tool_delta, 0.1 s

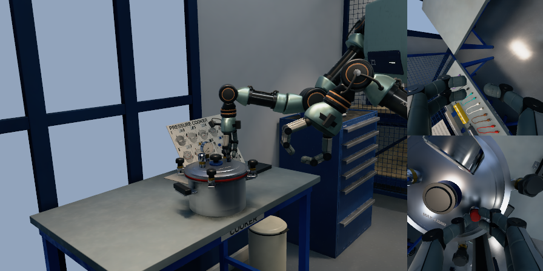R 86 356 1347, 0 100 0, 40 0 92, 10, tips 0 -14 146, 12 14 147, -12 13 147. L 213 239 845, -58 81 4, 81 58 -5, 25, tips 0 22 130, 12 -20 131, -12 -20 130. Base. Camera 556, -1 20 98, 100 4 0

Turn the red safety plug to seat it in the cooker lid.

R500500495500500500499t500500500i500500500m500500500 L500500500t500501500i500500500m500500500 B500500500
